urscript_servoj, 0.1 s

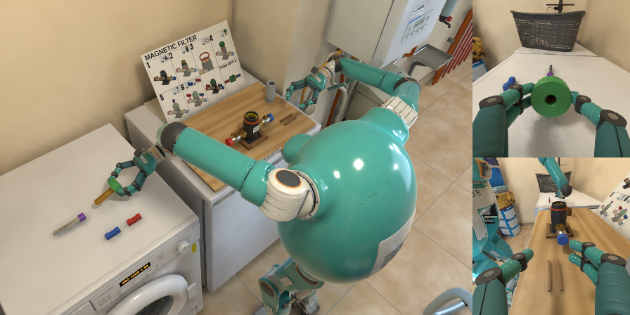R joints 24 70 -20 88 142 -77 0, 405 -282 118, 1 94 -34, 100 -1 0, 54, tips 0 -36 146, 12 35 147, -12 35 147. L joints 95 37 -131 70 -110 97 57, 523 453 67, 1 96 -27, 100 -1 0, 51, tips 0 35 146, 12 -32 147, -12 -33 147. Torso joints 485. Base. Camera -291 711 1116, 47 -46 -75, -66 -75 4
servoj([0.4172, 1.2288, -0.3557, 1.5341, 2.4799, -1.3385, -0.0004]) # right
rq_move(145) # right
set_thumb([0.000, -0.036, 0.146]) # right
set_index([0.012, 0.035, 0.147]) # right
set_middle([-0.012, 0.035, 0.147]) # right
servoj([1.6660, 0.6466, -2.2938, 1.2134, -1.9260, 1.6987, 0.9982]) # left
rq_move(152) # left
set_thumb([0.000, 0.035, 0.146]) # left
set_index([0.012, -0.032, 0.147]) # left
set_middle([-0.012, -0.033, 0.147]) # left
set_torso([0.485])
set_base([0.000, 0.000, 0.0000])

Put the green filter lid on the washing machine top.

rq_move(144) # right
set_thumb([0.000, -0.037, 0.146]) # right
set_index([0.012, 0.036, 0.147]) # right
set_middle([-0.012, 0.036, 0.147]) # right
servoj([1.6262, 0.6204, -2.2926, 1.1745, -1.9335, 1.6839, 1.0105]) # left
rq_move(182) # left
set_thumb([0.000, 0.018, 0.142]) # left
set_index([0.012, -0.019, 0.144]) # left
set_middle([-0.012, -0.020, 0.144]) # left
set_base([0.000, 0.000, -0.0001])
